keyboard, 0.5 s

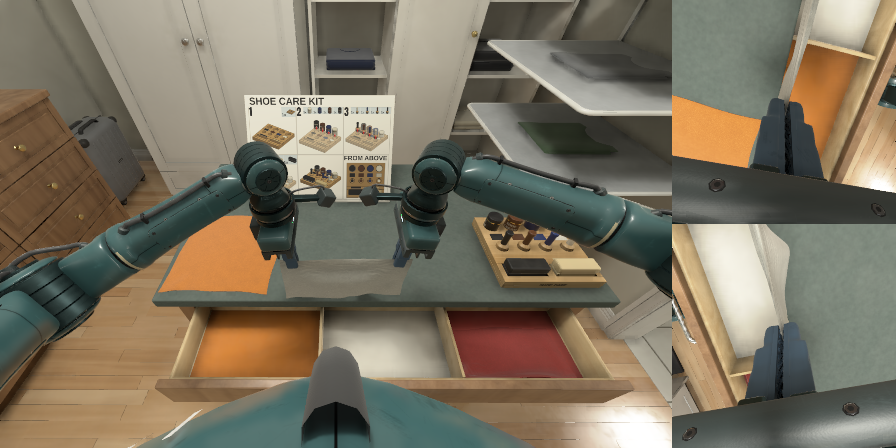R 121 438 344, -10 99 1, 0 -1 100, 2. L -83 441 343, 10 99 1, 0 1 -100, 2. Base. Head 0 45. Camera 1426, 0 71 71, 100 0 0

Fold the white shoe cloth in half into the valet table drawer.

R> d73 f11 s27 x2 L> d72 f8 s28 x2
